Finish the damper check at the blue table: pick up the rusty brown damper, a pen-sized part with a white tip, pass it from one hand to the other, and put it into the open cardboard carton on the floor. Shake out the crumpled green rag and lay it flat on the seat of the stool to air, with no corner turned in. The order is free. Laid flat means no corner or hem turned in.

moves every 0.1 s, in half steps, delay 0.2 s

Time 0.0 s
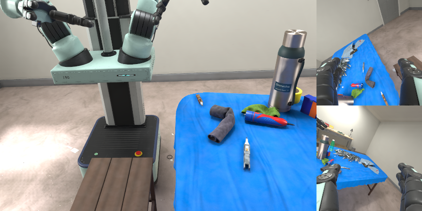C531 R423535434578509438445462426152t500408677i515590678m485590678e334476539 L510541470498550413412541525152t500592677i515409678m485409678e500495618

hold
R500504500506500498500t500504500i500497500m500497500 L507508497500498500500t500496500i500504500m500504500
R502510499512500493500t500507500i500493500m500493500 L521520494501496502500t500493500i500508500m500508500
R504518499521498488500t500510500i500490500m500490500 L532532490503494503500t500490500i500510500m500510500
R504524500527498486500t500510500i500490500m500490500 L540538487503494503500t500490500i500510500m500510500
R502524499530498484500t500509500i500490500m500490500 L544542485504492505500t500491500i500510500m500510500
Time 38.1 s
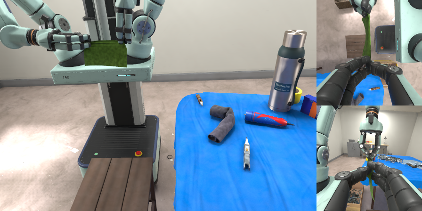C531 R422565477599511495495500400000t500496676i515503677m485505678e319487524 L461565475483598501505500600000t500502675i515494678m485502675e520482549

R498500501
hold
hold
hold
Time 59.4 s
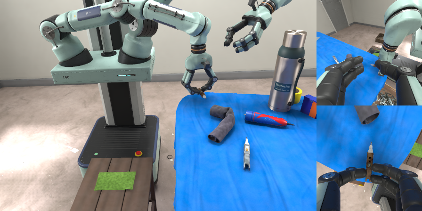C531 R532629483505600491403502474009t500483657i515514659m485514659e453549533 L563578481428555458449500586030t500527676i515474678m485474678e536499527

R491490488491468482500 L487514494497502503500
R491492486489468483500 L486516492498502505500
R491492486489470483500 L482518492498502505500
R491492488491470482500 L483520494498502505500
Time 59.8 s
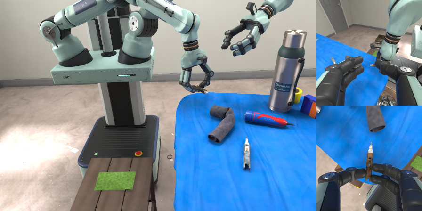C531 R531625480519597488412512454009t500483657i515514659m485514659e449532538 L561581480426552458451500587030t500527676i515474678m485474678e537500526

R491492488491470482500 L482520492498502505500
R492492486492470484500 L482520492498502505500
R493492488492470484500 L483520494497504503500
R491494486491468482500 L483520494497504503500
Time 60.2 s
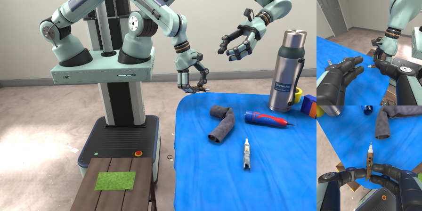C531 R530624478534593487427518434009t500483657i515514659m485514659e442520535 L557585478423548459452499588030t500527676i515474678m485474678e538502524

R491494486491468482500 L482522492498504505500
R492492484493470481500 L481522490498502505500
R492492486493470481500 L482522492498502505500
R491492486493470481500 L480520493498502505500
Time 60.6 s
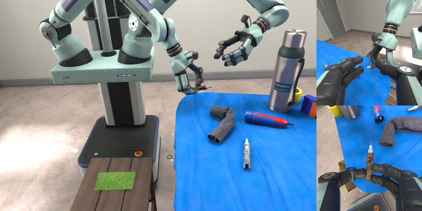C531 R528622475548587490447520418009t500483657i515514659m485514659e433514524 L553590476420545460455499589030t500527676i515474678m485474678e540505522

R492494486491468482500 L482520492498504505500
R494494483491468482500 L484520491498504505500
R492494484494468483500 L485518493
R492494486494470483500 L483518494497502503500
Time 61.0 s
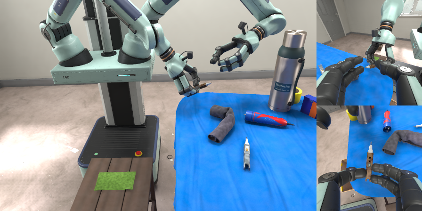C531 R527621472560580497469520407009t500483657i515514659m485514659e421513507 L549594475417541461457499590030t500527676i515474678m485474678e541507520

R492492486493470481500 L483518494498502505500
R492494486493468481500 L485518495498502505500
R492496484493468481500 L486516492497502503500
R494494483493468481500 L485516493499502503500
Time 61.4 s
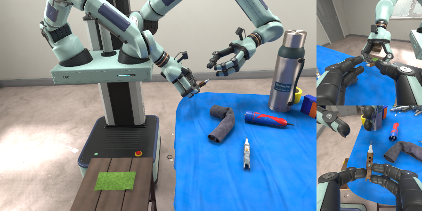C531 R526619469569572507494516402009t500483657i515514659m485514659e408520491 L546598473416537462458499591030t500527676i515474678m485474678e542510518

R494494485493468481500 L488514496499502503500
R494494485493470481500 L492508497499502503500
R494494485493470481500 L495506498
R494494485494472483500 L492508497499502503500
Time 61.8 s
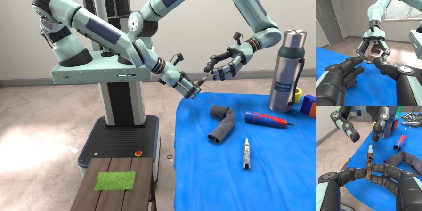C531 R525617466575563520518509402009t500483657i515514659m485514659e398532478 L543601472414535462460500592030t500527676i515474678m485474678e543513516

R496496489495478487500 L492508497
R497498493496484491500 L493508498
R499498496498490494500 L496504500
L497502499
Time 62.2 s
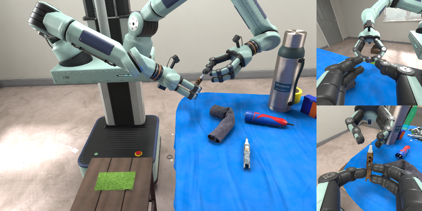C531 R524616464577556531537501407009t500483657i515514659m485514659e394543472 L541603471413533463461500592030t500527676i515474678m485474678e544514515

hold
hold
L485504493e493500488
L470512488e488498481
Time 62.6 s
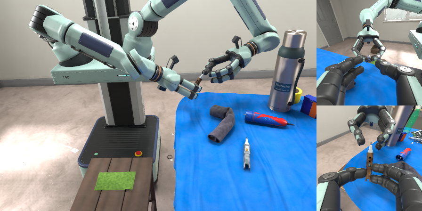C531 R524616463577555533540500408009t500483657i515514659m485514659e394545472 L541603471413533463461500592030t500527676i515474678m485474678e544515515

R498500501 L465516486e487498482
L467514487
L470512488500500500500
L474510488
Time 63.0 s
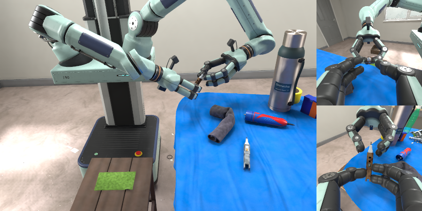C531 R524616464577555533539500408009t500483657i515514659m485514659e394545471 L535606469413533463461500592030t500527676i515474678m485474678e542514512

L485506493
hold
hold
Lt500499500i500502500m500502500
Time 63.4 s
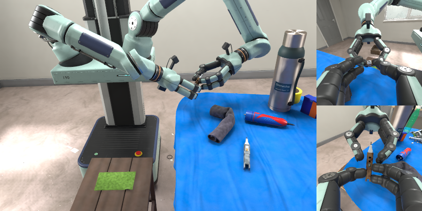C531 R524616464577555533539500408009t500483657i515514659m485514659e394545472 L531608467413533463461500592030t500527676i515474678m485474678e540514510

Lt500496500i500505500m500505500
Li500505500m500505500
Lt500496500i500505500m500505500
Lt500496500i500506500m500505500
Lt500496500i500505500m500505500
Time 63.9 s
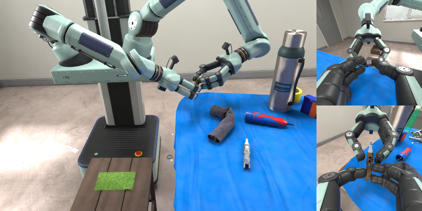C531 R524616464577555533539500408009t500483657i515514659m485514659e394545472 L531607467413533463461500592022t500524676i515479678m485478678e540514510

Lt500496500i500506500m500505500
Lt500496501i500506500m500505500
Lt500499501i500506500m500505500
Lt500501500i500501499m500505500
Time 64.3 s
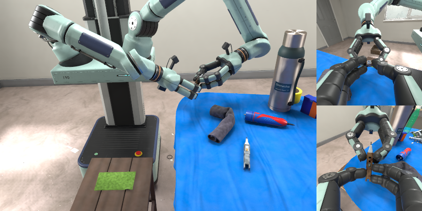C531 R524616464577555533539500408009t500483657i515514659m485514659e394545472 L531607467413533463461500592012t500519676i515484679m485484678e540514510

Li500500499m500505500
Lm500505500
Lt500495499i500505499m500501499
Lt500491497i500508497m500504497
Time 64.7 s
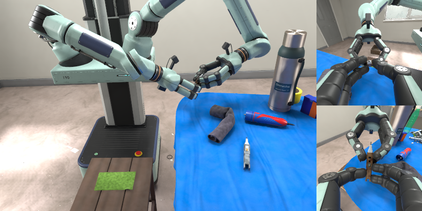C531 R524616464577555533539500408009t500483657i515514659m485514659e394545472 L531607467413533463461500592010t500520677i515485679m485490678e540514510

Lt500488496i500511497m500506497
Li500510496
hold
Lm500506497
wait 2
Rt500508496i500492496m500493497
Rt500499500i500499500m500499500
Ri500501500m500501500
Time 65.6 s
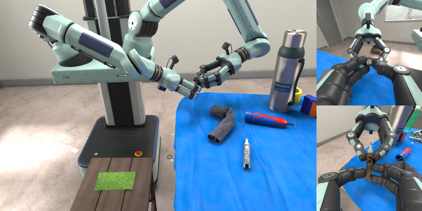C531 R524616464577555533539500408009t500483657i515514659m485514659e394545472 L531608467413533463461500592006t500518677i515486678m485491677e540514510

hold
Rt500500499m500501499
Ri500501500m500501500
Rt500496500i500505500m500505500
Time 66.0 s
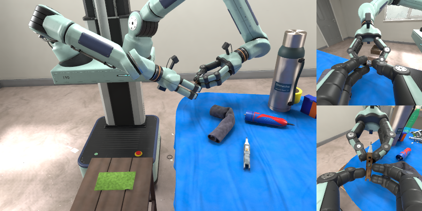C531 R524616464577555533539500408013t500480658i515516660m485515659e394545472 L531608467413533463461500592006t500517676i515486678m485491677e540514510

Rt500491501i500511500m500511501
Rt500490501i500511500
Rt500495500i500507500
Rt500499500i500502500
Rt500501500
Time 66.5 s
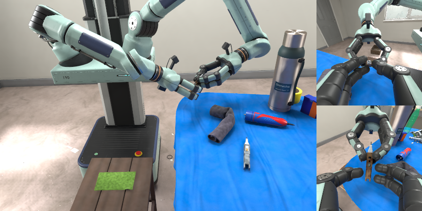C531 R524616464577555533539500408029t500473658i515524660m485524660e394545472 L531607467413533463461500592006t500517676i515486678m485491677e540514510

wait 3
Li500510496m500505498
hold
hold
R490492495
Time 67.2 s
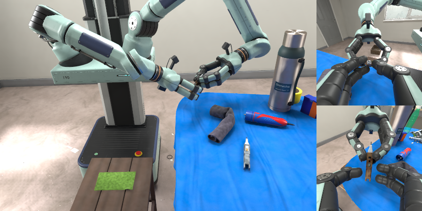C531 R524616464577555533539500408032t500472658i515527660m485526660e394545472 L531608467413533463461500592006t500517676i515486678m485491677e540514510

R472480487
R452466480 L507498512501500497500
R437456475500502500500 L521496533503500492500
R425454473500506500500 L539492556504500488500
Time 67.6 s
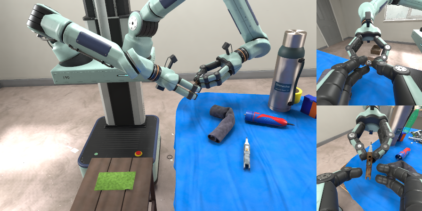C531 R521614462577555533539500408032t500472658i515527660m485526660e391544471 L531608467413533463461500592006t500517676i515486678m485491677e540514510

R419454473500508500500 L549490573507500485500
R415458475500512500500 L556490586508500482500
R412460476502516499500 L558494589507500480500t500490496i500511496
R410462479502516499500 L557502592509502479500t500488495i500512495m500506498e501484530
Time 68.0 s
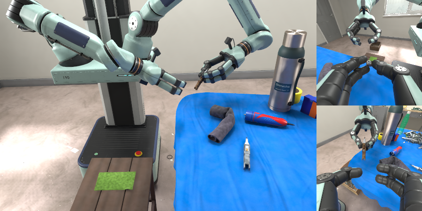C531 R506605457578555529535500406032t500472658i515527660m485526660e376534470 L538607477416541464461500592006t500517676i515486678m485491677e541510515

R412464478500516500500 L554512591510502481500t500490496i500511495m500505498e504492522
R416466476500516500500 L551522588508500482500t500489496i500513495m500507498e510500520
R421466479502516499500 L548534587508500482500t500487495i500514494m500508497
R433472483502512499500 L543544584508502482500t500491496i500511495m500505498
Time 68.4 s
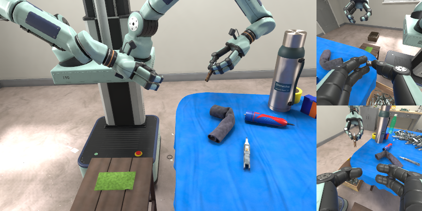C531 R487597451582555519523499403032t500472658i515527660m485526660e357524473 L551607497423555467461500592006t500517676i515486678m485491678e541506523

R452480486501508502500 L538552582509502484500t500490496i500512495m500506498
R471488492501506502500 L536560578507500485500t500488495i500513494m500507497
L534564577507500485500t500487495i500515494m500508497
R497500499 L530568574508500482500m500508496
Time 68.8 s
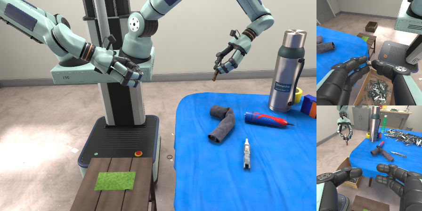C531 R473591447583555511513500401032t500472658i515527660m485526660e344517479 L560616515430566471461500592006t500517676i515486678m485491678e546509526

L528574568508500482500
L524582562506500483500e528544494
L521588554507500485500
L515592546509500484500
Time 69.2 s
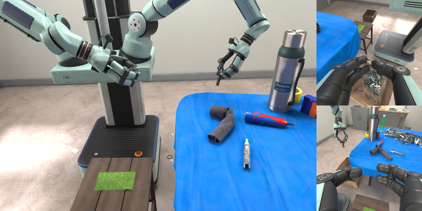C531 R471590447583555510512500401032t500472658i515527660m485526660e342516479 L567632531438574474461500592005t500517676i515486678m485491678e552517528

L512596538507500485500
L507600529507500485500
L505602524507500485500
L503604518507500485500e518560487
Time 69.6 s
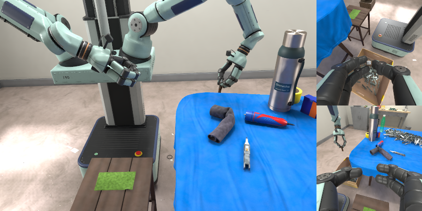C531 R471590447583555510512500401032t500472658i515527660m485526660e342516479 L571652542446581477461500592005t500517676i515486678m485491678e558528527

L500604517505500485500e518566487
L499606515505500485500e518570491
L502606516505500485500e516568496
L501604515505500485500e515572499
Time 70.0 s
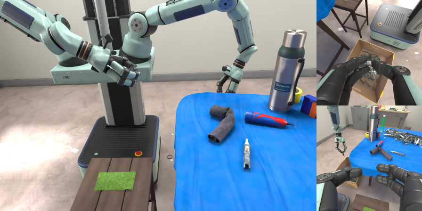C531 R471590447583555510512500401032t500472658i515527660m485526660e342516479 L572674546454587481461499592005t500517676i515486678m485491678e563543526

L501604515505500485500
L501602515505500485500
L501596515505498485500
L500582511506498487500
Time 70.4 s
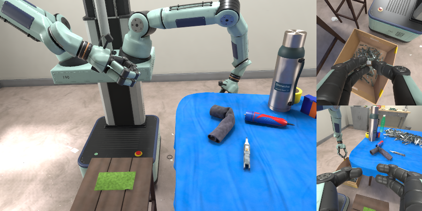C531 R471590447583555510512500401032t500472658i515527660m485526660e342516479 L573697550462591484461500592005t500517676i515486678m485491678e567559526

L500562506505500490500
L501538504
hold
L499502498t500489496i500513495m500506498
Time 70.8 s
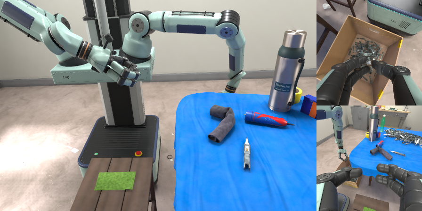C531 R471590447583555510512500401032t500472658i515527660m485526660e342516479 L573715553469594487461499592005t500517676i515486678m485491678e568572528

Lt500491497i500512495m500504498
hold
R500502500 L500502500
R500514500e498516501 L500512500e498516494
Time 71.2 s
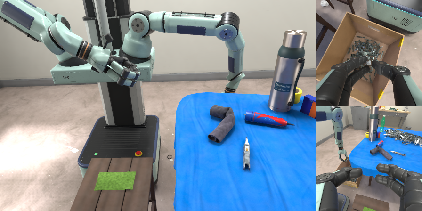C531 R471590447583555510512500401032t500472658i515527660m485526660e342516479 L573717553470595488461500592006t500517676i515486678m485491678e568573528

R500528500e498532501 L500528500e498532494
R500542500e498544501 L497542499e499542498
R500550500e499548498 L500550500e501550502
R498554501e499550496 L500554500e501554502
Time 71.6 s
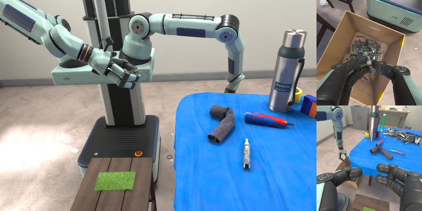C531 R471593447583555510512500401032t500472658i515527660m485526660e342520479 L573720553470595488461500592006t500517676i515486678m485490678e568577528

R500546500e499546498 L500548500e500546500
R500542500e500544500 L500542500e500542500
R500544500e500544500 L500542500e500542500
R500544500e500544500 L500544500e500544500
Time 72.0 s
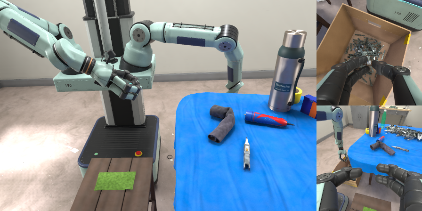C531 R471604447583555510512500401032t500472658i515527660m485526660e342530479 L573731553470595488461500592006t500517676i515486678m485490678e568587528

R501542502e500542500 L500542500e500542500
R499538503e501540502 L500538500e500540500
R500538500e501538502 L500536500e500538500
R500532500e501534504 L500530500e499532498
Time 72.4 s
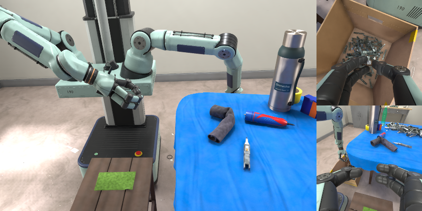C531 R472614447583555510512500401032t500472658i515527660m485526660e342540479 L573740553470595488461500592006t500517676i515486678m485490678e568597528

R500518500e500522504 L500518500e499520498
Re499508503 L500506500
hold
hold
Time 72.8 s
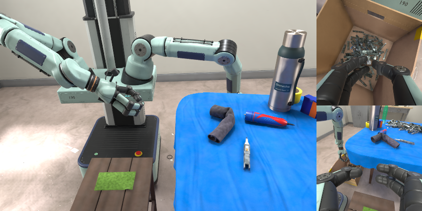C531 R472620447583555510512500401032t500472658i515527660m485526660e342547479 L573747553470595488461500592006t500517676i515486678m485490678e568603528

hold
hold
L506526500502500495500
L515554499504500488500
